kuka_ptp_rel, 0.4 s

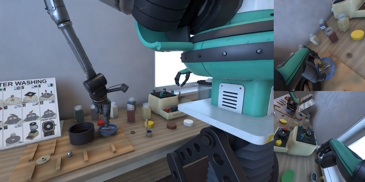R joints -61 139 14 78 -148 -45 -119, 540 -271 150, 12 24 -96, 42 87 26, 10, tips 15 35 124, 21 59 125, 4 60 125, -12 60 122, -27 62 109. L joints -45 136 -7 127 159 27 -40, 367 288 66, -1 0 -100, -96 29 1, 34, tips 15 -12 124, 15 -79 125, 6 -44 65, -10 -41 58, -22 -41 53. Torso joints 336. Base. Camera -214 372 343, 90 -37 -24, -38 -92 -3

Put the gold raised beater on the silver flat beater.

R: PTP_REL {A1 -0.04, A2 0.03, A3 0.02, A4 -0.06, A5 0.01, A6 -0.02, A7 0.02}
R: GRIP(9.8)
L: PTP_REL {A1 -0.24, A2 0.04, A3 0.24, A4 -0.31, A5 0.03, A6 -0.15, A7 0.07}
L: GRIP(19.7)
